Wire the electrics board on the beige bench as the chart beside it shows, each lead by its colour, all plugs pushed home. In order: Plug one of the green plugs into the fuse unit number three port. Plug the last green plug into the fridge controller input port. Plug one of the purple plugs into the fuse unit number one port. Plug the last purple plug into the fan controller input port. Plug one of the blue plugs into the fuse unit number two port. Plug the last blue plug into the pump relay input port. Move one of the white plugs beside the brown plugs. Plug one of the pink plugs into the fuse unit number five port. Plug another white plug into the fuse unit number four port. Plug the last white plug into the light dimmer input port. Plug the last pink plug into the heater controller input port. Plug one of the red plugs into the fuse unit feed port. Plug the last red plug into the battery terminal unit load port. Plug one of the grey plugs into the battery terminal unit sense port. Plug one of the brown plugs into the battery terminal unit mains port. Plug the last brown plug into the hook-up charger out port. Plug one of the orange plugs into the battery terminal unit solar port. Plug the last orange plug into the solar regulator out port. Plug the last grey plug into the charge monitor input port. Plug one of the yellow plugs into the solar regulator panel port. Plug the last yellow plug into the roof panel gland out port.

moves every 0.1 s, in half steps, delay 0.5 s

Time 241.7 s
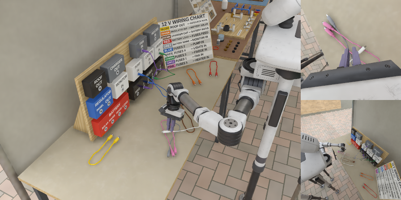C538 R513755502488597480413500549010e567696438

R508510471500466500500
R508512471497466500500
R507510472497470500500
R506508478500476500500
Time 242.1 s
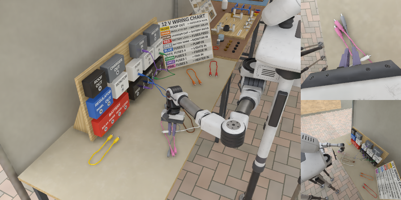C538 R515758495494597476402500521010e571697436

R505506486500484500500
R504502495
hold
hold
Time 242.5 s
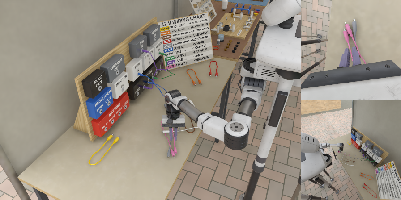C538 R516760490500597474400500499010e573698435

hold
R500502500500502500500
R498508501500504500500e498490501
R498512501500508500500e497480500
